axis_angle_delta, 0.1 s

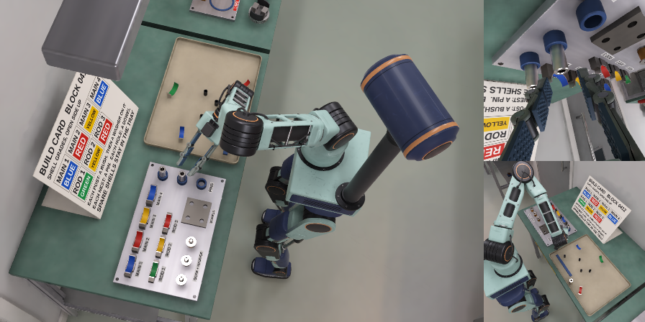R 420 118 108, 39 65 -65, -85 52 1, 38. Base. Camera 256 789 1641, 0 -43 -90, -97 -21 10

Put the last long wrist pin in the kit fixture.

position: -1.1 -3.1 0.9; rotation: -0.31 0.82 -0.49 6.3; gripper: 3.5
base: 0.0 0.0 0.0
